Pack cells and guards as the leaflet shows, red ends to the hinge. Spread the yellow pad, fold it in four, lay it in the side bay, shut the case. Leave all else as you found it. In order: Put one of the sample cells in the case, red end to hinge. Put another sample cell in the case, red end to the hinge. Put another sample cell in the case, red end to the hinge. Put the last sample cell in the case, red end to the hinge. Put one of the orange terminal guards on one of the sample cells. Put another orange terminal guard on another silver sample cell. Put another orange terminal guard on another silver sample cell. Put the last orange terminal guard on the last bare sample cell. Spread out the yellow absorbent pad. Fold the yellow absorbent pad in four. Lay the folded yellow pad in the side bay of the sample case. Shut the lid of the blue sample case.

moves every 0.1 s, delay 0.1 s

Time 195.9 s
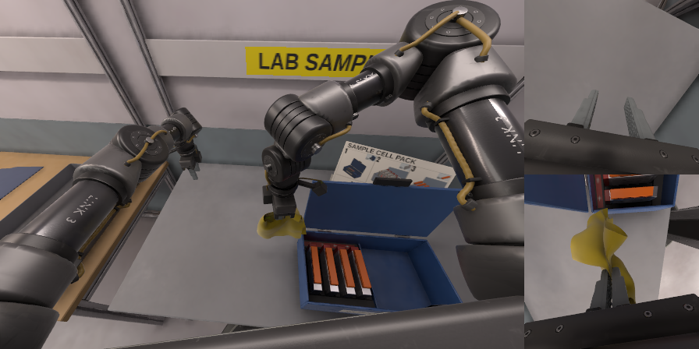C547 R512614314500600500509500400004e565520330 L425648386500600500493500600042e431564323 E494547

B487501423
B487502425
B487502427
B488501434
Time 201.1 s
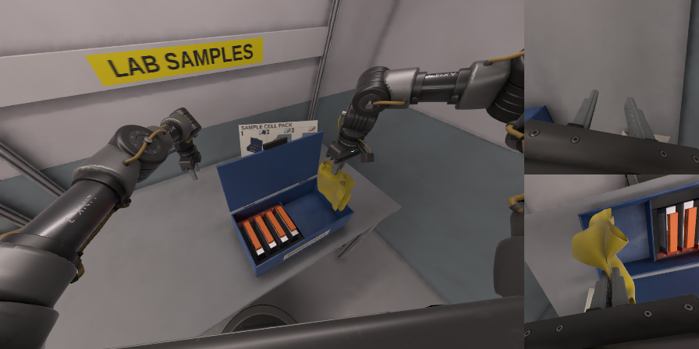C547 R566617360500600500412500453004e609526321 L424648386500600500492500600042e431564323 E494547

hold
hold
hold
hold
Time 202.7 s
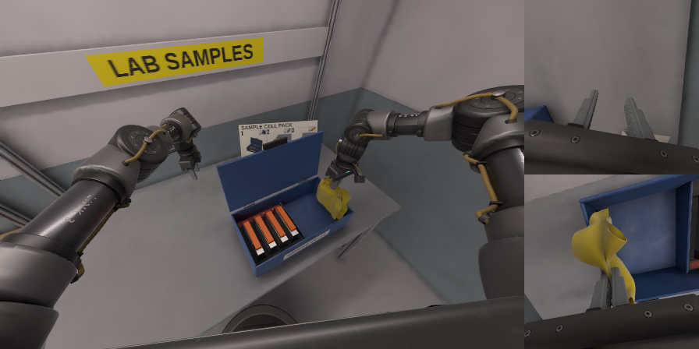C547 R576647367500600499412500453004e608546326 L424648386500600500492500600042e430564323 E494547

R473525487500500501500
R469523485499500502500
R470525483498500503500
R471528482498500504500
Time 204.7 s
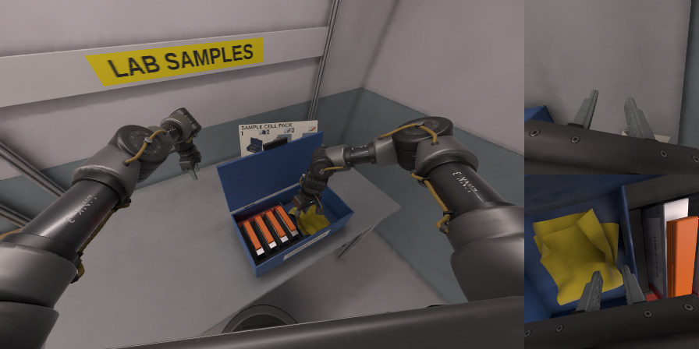C547 R542667349493600496412492453030e593562332 L424648386500600500492500600042e431564323 E494547

R507450503502500495500
R505465503501500496500
R503481502
hold
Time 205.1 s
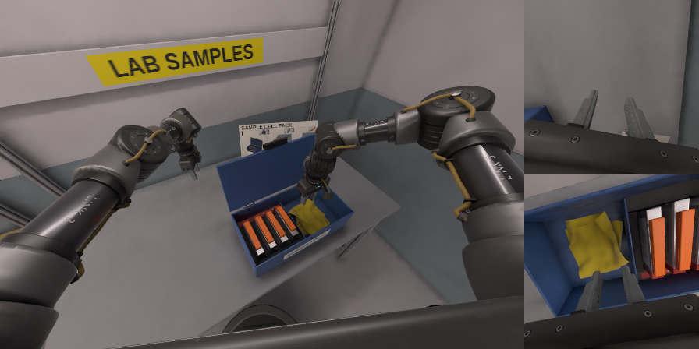C547 R545646351499600500412499453030e595547332 L424648386500600500492500600042e431564323 E494547

hold
hold
R507509498499500499493e500502500
R514519496499500498500
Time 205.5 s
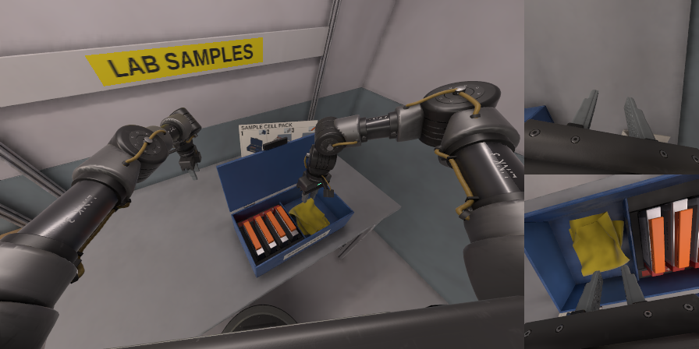C547 R545645351500600500412500453030e595545332 L424648386500600500492500600042e431564323 E494547

R523529494498500496493
R529536492498500495493
R530541490498500495493
R526541489498500496494e509533496
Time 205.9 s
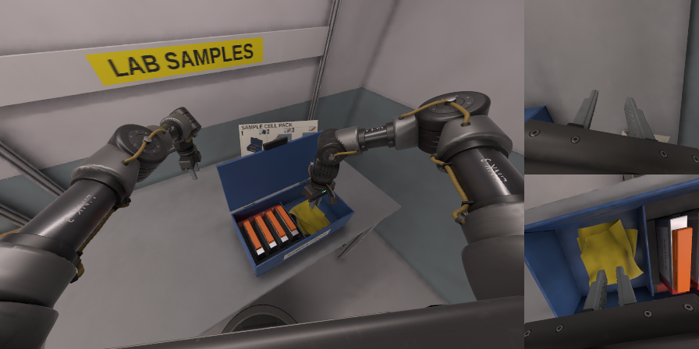C547 R554656348506600497412503452016e597551331 L424648386500600500492500600042e431564323 E494547

R520539492499500497495e508535495
R514537495500500499497e504530496
R509534497500500500497
R505528498
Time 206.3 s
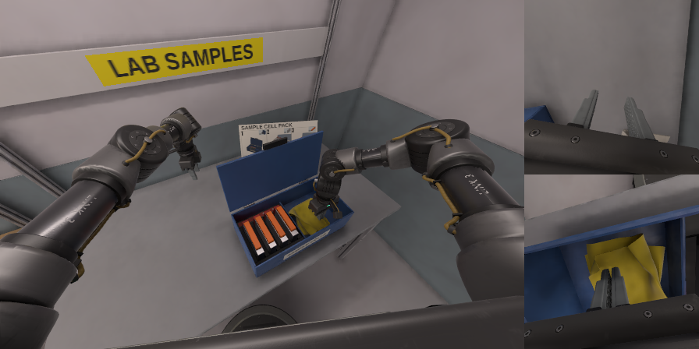C547 R563673345510599495412506452003e599565330 L424648386500600500492500600042e431564323 E494547

R503521499
R501515500
R500512501
R500511500500500500514
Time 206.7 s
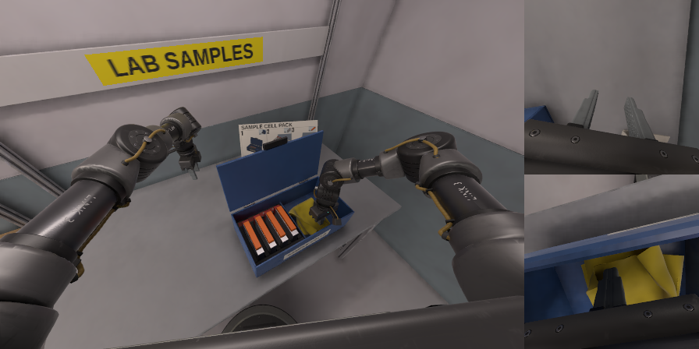C547 R565683345510599495412506452000e598572329 L424648386500600500492500600042e430564323 E494547

R503507502
R505503503501500500525
R505503503500500500500
R505503502500500500515
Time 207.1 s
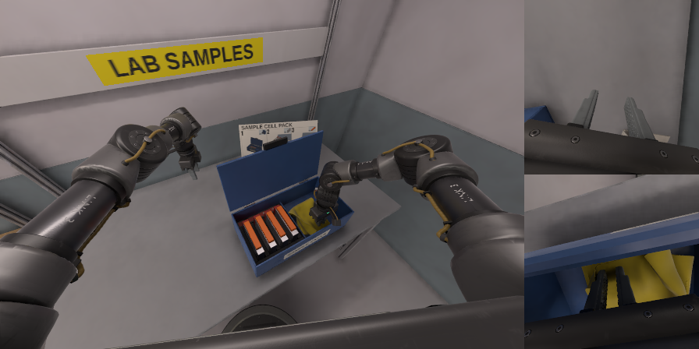C547 R566685346510599495412506452022e598573329 L424648386500600500492500600042e431564323 E494547

R506503502
R505503502500500500512
R506503503
R505503502
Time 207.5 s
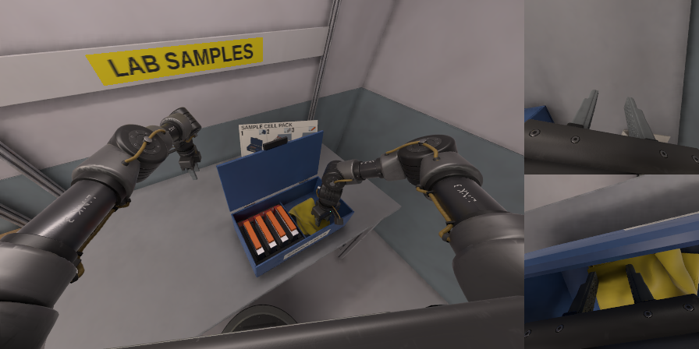C547 R569685347510599495412506453047e600573328 L424648386500600500492500600042e431564323 E494547

R505503502
R504501502
R503491501500500499500
R500479501
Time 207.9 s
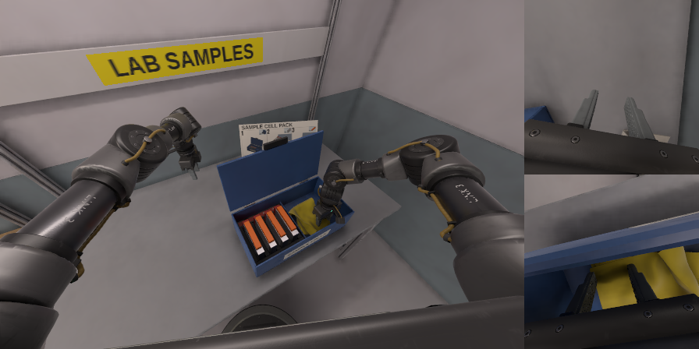C547 R570685348509599495412505452048e601573328 L424648386500600500492500600042e431564323 E494547

R492464501501500501500
R485453501502500503500
R480444501502500505500
R478442502502500505500
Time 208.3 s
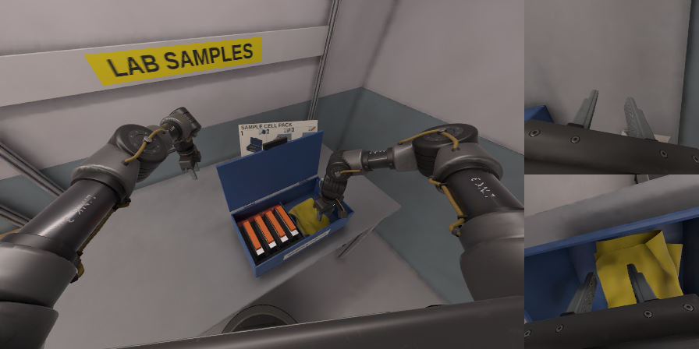C547 R567671348507600497412505452048e604564328 L424648386500600500492500600042e430564323 E494547

R482451503502501504500
R487467502501501503500
R493483502
hold
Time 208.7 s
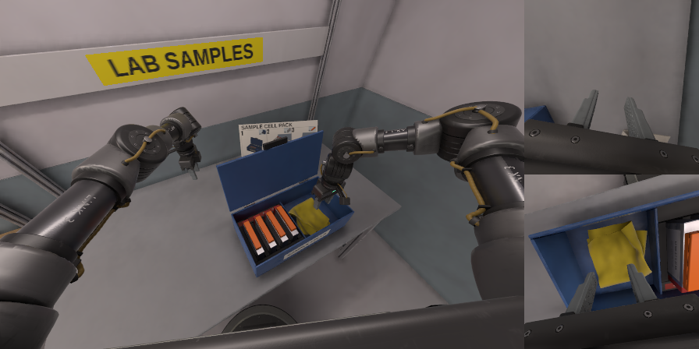C547 R559651349501600500412501453048e607552327 L424648386500600500492500600042e431564323 E494547

hold
hold
R495489499500500500540
R488477499500500500540
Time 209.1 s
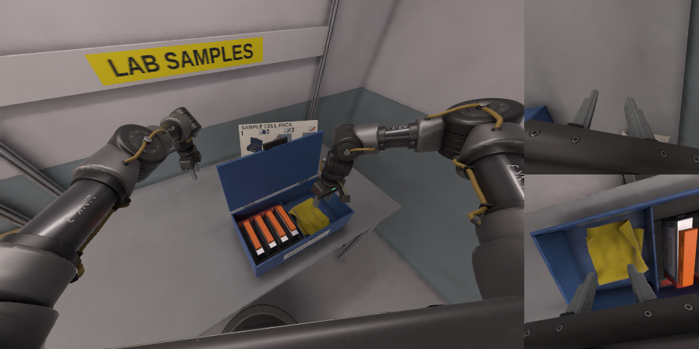C547 R559649349500600500412500453048e607551327 L424648386500600500492500600042e431564323 E494547

R478463501500499500540
R472453502500499500540e480467505
R469448503500500500529e476454503
R468447503e473454501
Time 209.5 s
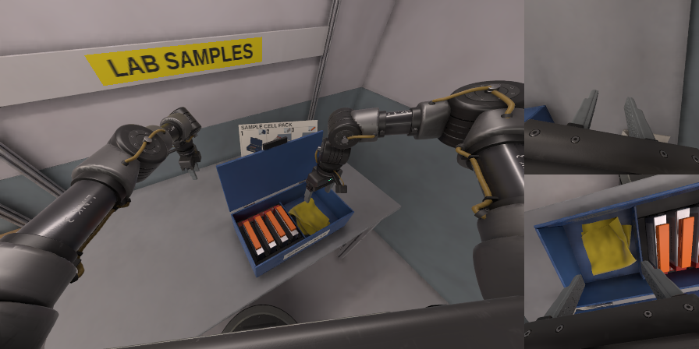C547 R550635350500600500412500452095e602541328 L424648386500600500492500600042e430564323 E494547

R468446503e470454498
R469446504e470456495
R468448507e469461494
R468453511e465463492
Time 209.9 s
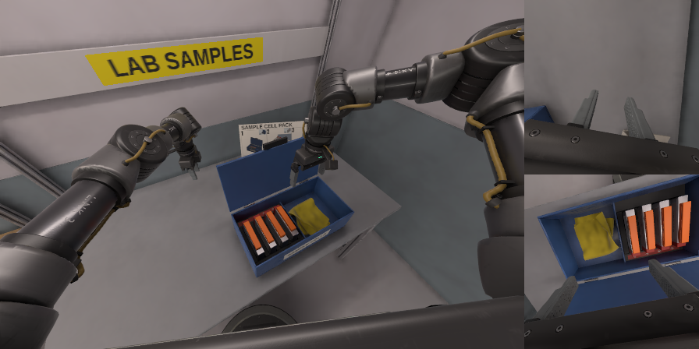C547 R537612351500600500412500453110e589521327 L424648386500600500492500600042e431564323 E494547

R467460524e457469494
R466468536e450482498
R467479545e444496502
R471488550
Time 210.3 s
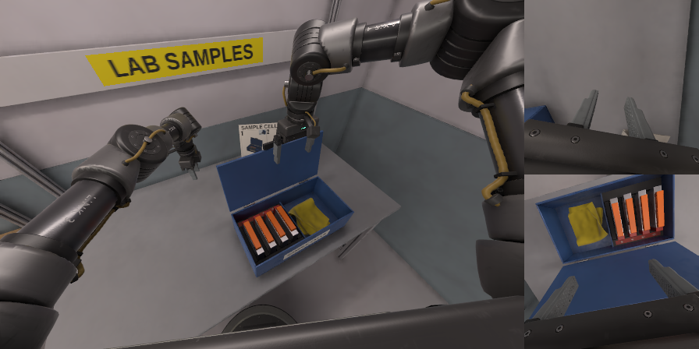C547 R523594361500600500412500453110e572509326 L424648386500600500492500600042e431564323 E494547

R478494543
R484497530
R492498515
hold
